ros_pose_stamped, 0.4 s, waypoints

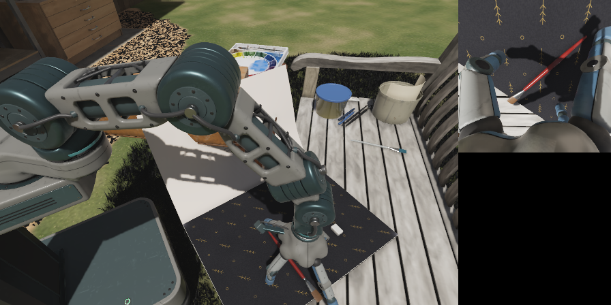R 533 -383 46, 0 0 -100, 100 3 0, 145, tips 0 -82 158, 124 0 138, 0 83 158, -124 0 138. Camera 290 -564 705, 30 66 -69, 88 -47 -6
pose: {position: {x: 0.5335, y: -0.3831, z: 0.0460}, orientation: {x: 0.698, y: 0.717, z: 0.000, w: 0.000}}
gripper: {position: 0.1455}
thumb: {thumb_x: 0.0000, thumb_y: -0.0818, thumb_z: 0.1577}
index: {index_x: 0.1239, index_y: 0.0000, index_z: 0.1382}
middle: {middle_x: 0.0000, middle_y: 0.0827, middle_z: 0.1581}
ring: {ring_x: -0.1239, ring_y: 0.0000, ring_z: 0.1382}

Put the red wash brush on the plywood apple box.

pose: {position: {x: 0.5340, y: -0.3745, z: 0.0466}, orientation: {x: 0.697, y: 0.717, z: 0.000, w: 0.000}}
gripper: {position: 0.1140}
thumb: {thumb_x: 0.0000, thumb_y: -0.0639, thumb_z: 0.1578}
index: {index_x: 0.1241, index_y: 0.0000, index_z: 0.1378}
middle: {middle_x: 0.0000, middle_y: 0.0667, middle_z: 0.1581}
ring: {ring_x: -0.1241, ring_y: 0.0000, ring_z: 0.1378}
